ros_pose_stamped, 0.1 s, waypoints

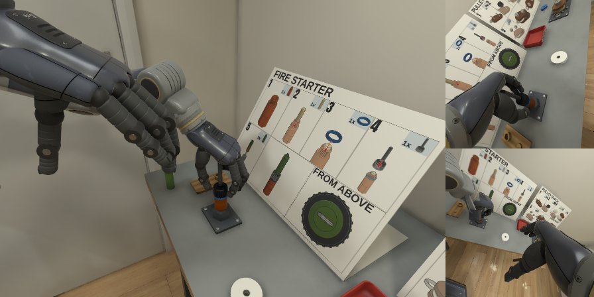R 424 -52 283, 0 0 -100, 100 0 0, 96, tips 15 -12 123, 21 106 124, 4 106 125, -13 107 122, -28 104 102. L 568 110 87, 0 0 -100, -87 49 0, 37, tips 15 -21 124, 24 -72 125, 7 -73 125, -10 -40 66, -22 -39 60. Camera 498 -287 421, 16 84 -51, 98 -20 -1
right_pose: {position: {x: 0.4242, y: -0.0522, z: 0.2831}, orientation: {x: -0.707, y: -0.707, z: 0.001, w: 0.000}}
right_gripper: {position: 0.0960}
right_thumb: {thumb_x: 0.0149, thumb_y: -0.0120, thumb_z: 0.1231}
right_index: {index_x: 0.0211, index_y: 0.1056, index_z: 0.1242}
right_middle: {middle_x: 0.0039, middle_y: 0.1063, middle_z: 0.1253}
right_ring: {ring_x: -0.0126, ring_y: 0.1067, ring_z: 0.1216}
right_little: {little_x: -0.0282, little_y: 0.1043, little_z: 0.1022}
left_pose: {position: {x: 0.5677, y: 0.1096, z: 0.0866}, orientation: {x: 0.503, y: -0.864, z: 0.000, w: 0.001}}
left_gripper: {position: 0.0371}
left_thumb: {thumb_x: 0.0155, thumb_y: -0.0206, thumb_z: 0.1243}
left_index: {index_x: 0.0239, index_y: -0.0725, index_z: 0.1249}
left_middle: {middle_x: 0.0067, middle_y: -0.0730, middle_z: 0.1249}
left_ring: {ring_x: -0.0100, ring_y: -0.0401, ring_z: 0.0661}
left_little: {little_x: -0.0216, little_y: -0.0392, little_z: 0.0598}

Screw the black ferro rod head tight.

right_pose: {position: {x: 0.4246, y: -0.0521, z: 0.2831}, orientation: {x: -0.707, y: -0.707, z: 0.001, w: 0.000}}
left_pose: {position: {x: 0.5679, y: 0.1084, z: 0.0869}, orientation: {x: 0.740, y: -0.672, z: -0.001, w: 0.000}}
left_gripper: {position: 0.0376}
left_thumb: {thumb_x: 0.0158, thumb_y: -0.0199, thumb_z: 0.1243}
left_index: {index_x: 0.0239, index_y: -0.0724, index_z: 0.1250}
left_middle: {middle_x: 0.0067, middle_y: -0.0738, middle_z: 0.1258}
left_ring: {ring_x: -0.0100, ring_y: -0.0401, ring_z: 0.0662}
left_little: {little_x: -0.0215, little_y: -0.0393, little_z: 0.0596}
